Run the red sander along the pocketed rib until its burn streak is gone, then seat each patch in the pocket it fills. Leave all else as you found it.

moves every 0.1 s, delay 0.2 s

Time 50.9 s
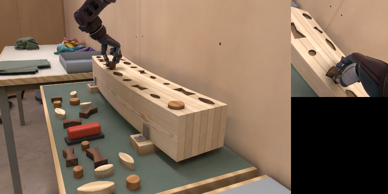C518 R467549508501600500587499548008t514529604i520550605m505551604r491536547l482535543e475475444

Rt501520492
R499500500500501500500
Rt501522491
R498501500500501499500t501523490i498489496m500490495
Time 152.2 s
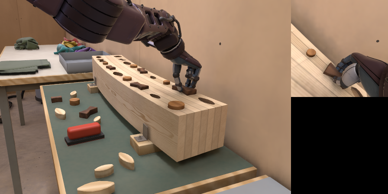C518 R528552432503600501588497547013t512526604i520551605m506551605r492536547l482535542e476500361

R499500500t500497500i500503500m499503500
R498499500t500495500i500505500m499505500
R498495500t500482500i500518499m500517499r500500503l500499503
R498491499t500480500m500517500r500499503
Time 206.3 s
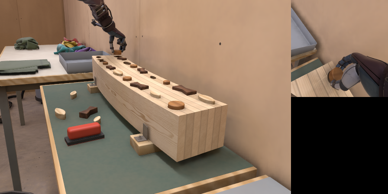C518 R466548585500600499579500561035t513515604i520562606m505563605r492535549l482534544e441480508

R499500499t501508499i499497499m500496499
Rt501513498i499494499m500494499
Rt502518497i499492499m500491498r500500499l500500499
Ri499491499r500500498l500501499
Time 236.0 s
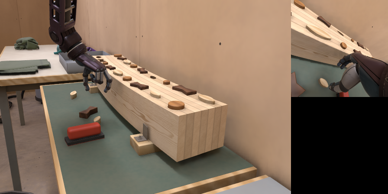C518 R459566456500600499599500487049t513508604i520571605m505571606r492534555l482533550e447466431

R499528501500503500500
R499516501
R499506501
hold
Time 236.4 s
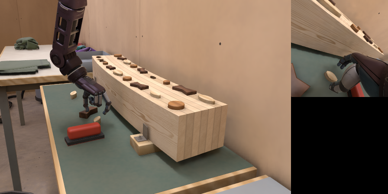C518 R459581455500600499598500480049t513508604i520571605m505571606r492534555l482533550e449476438

hold
R501508501t500506500i500493500m500494500
R501515501500501500500t500512500i500487500m500488500
R501514501t500512500m500488500
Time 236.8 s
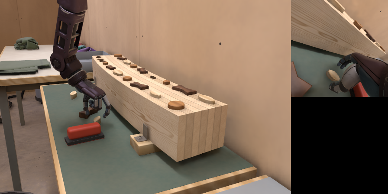C518 R459583455500600499598500480048t513509604i520569605m505570606r492534555l482533550e449478439

R500507501t500511500i500488500m500487500
Rt500510500m500494500
R499500500t500505500m500494499
Rt500503500i500496500m500496500
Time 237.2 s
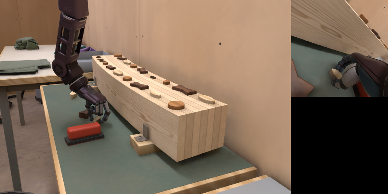C518 R459587455500600499598500479022t513521605i520556605m505556606r492534555l482533550e449481441

R499499500t500503499i499498500m500496499
R499494501t501514495i499494498m500493497r500500498l500500498
R500488501t502524490i498490496m500489494
R500479501t503525489i498488495m500488494r500500497l501500498
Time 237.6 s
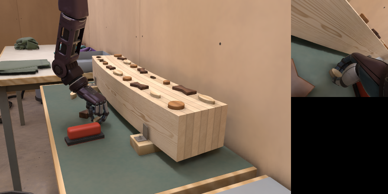C518 R459586455500600499598500479016t513524605i520553606m505553606r492534555l482533550e449480441

R499474501t502525490i498487495m499487494l501501498
R498482501t502524490r500500498
R499493501r500500498l500500498
Rr500500498l500500498
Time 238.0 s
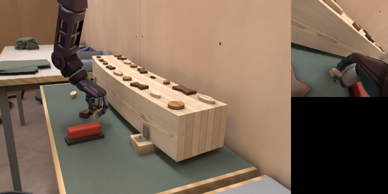C518 R459578455500600499598500479013t513526604i520552605m505552605r492534552l483533547e449473436

hold
R500497501r500500498l500500498
R500486501
R501472501500498499500
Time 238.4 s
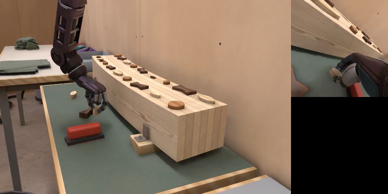C518 R459577455500600499598500479013t513526604i520552605m504552605r492534550l482534545e449473436

R504459502500495500500r500501498l500501499
R509451504500492500500
R516449507500491500500
R523451511500490500500
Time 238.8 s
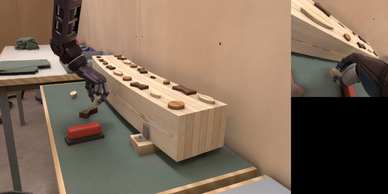C518 R461564456500600499599500484013t513526604i520552605m504552605r492534548l482534544e446461427

R533458515500490500500t501524490r499501499l500501499
R541466517500491500500
R547477520500491500500
R550486523500490500500
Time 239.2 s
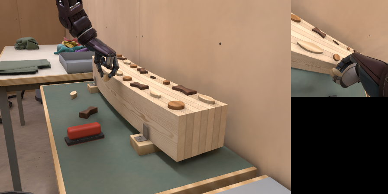C518 R472545460500600499600500498013t513526604i520552605m504552605r492535547l482535543e440449420

R552496524500490500500
R551503522500491499500
R543510519500492499500
R533515516500493499500
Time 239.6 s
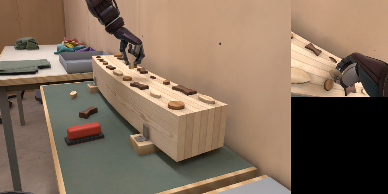C518 R494541469499600499599501511013t512526604i520552605m504552605r491536547l482535542e445454425

R520516510500495499500
R511514505
R504510501
R500505500
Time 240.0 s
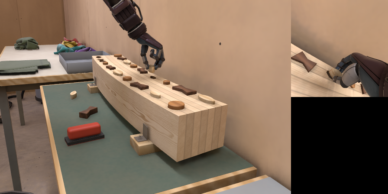C518 R507546474500600499598500520013t512526604i520552605m504552605r491536547l482535542e448461431

hold
hold
hold
hold
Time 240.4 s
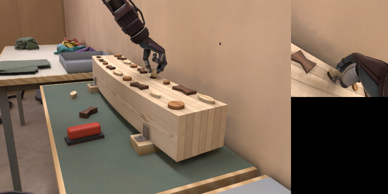C518 R507548474500600499598500520013t512526604i520552605m504552605r491536547l482535542e449462432

R497502500501500499500
R496505500502500499500
R497506500
R498507500
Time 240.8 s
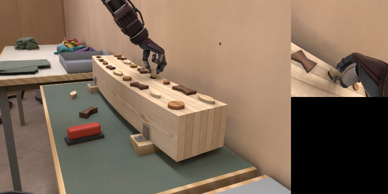C518 R507550474501600501598499520013t512526604i520552605m504552605r491536547l482535542e449462432

R498507500
R498508500
hold
hold
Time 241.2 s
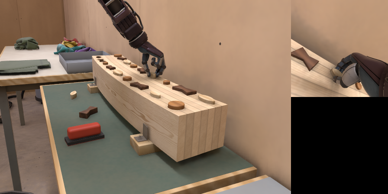C518 R507552474501600501598498520013t512526604i520552605m504552605r491536547l482535542e449464433

hold
Rt501512496i499493498m500493498
Rt500501500i500500501m500499500
R498501500t500498500i500502500m500502500
R498500500t500496500i500504500m500504500
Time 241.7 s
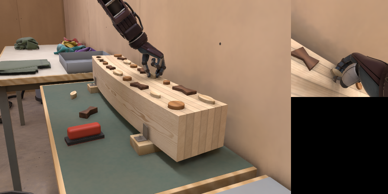C518 R507552474502600501598498520014t512526604i520552605m504553605r491536547l482535542e449464433

R499497500t500489500i500511500m500510500r500500501l500500501
R499493500t500481500i500519499m501518499r500499505l501498503
R498487500t500484500i500514500m501515500l500499503
R495484500t500492500i500507500m501508500r500499503l501498505
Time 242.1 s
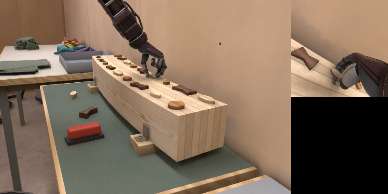C518 R507551474501600501598499520034t512516604i520563606m504563605r491535548l482535543e449463432

R489482501499500500500m500501500r500498503l500499503
R485482501498500501500m500499500r500499503
R482486501l500500501
R483492501l500500501
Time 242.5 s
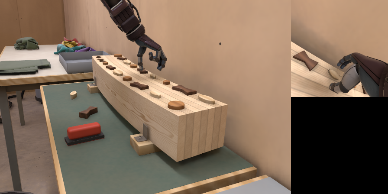C518 R503544474501600500598499520049t512508604i520570605m505571605r491533553l482533548e447458429

R489496501r500500502l500500501
Rl500500501
R499500501
Rl501500501
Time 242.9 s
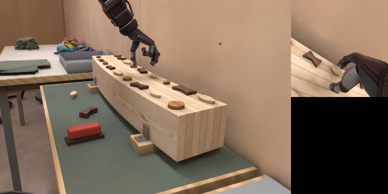C518 R498542474501600499598500520049t512508604i520570605m505570605r491533555l482533549e446456427

hold
hold
B498503500
B491513499
B482527498
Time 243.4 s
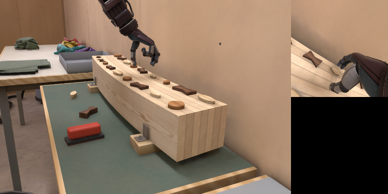C518 R498542474500600499598500520049t512508604i520570605m505570605r491533556l482533550e445456427

B475538497
B471544497
B471543497
B475538498
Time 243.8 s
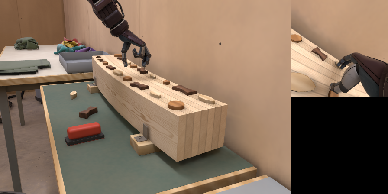C518 R484542472500600499598500519049t512508604i520570605m505570605r491533556l482533550e428455425

B483527498
B492512499
hold
hold
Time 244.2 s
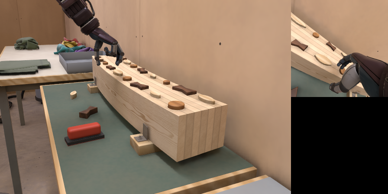C518 R466541470501600499598499519049t512508604i520570605m505570605r491533556l482533550e414456424

hold
hold
hold
hold
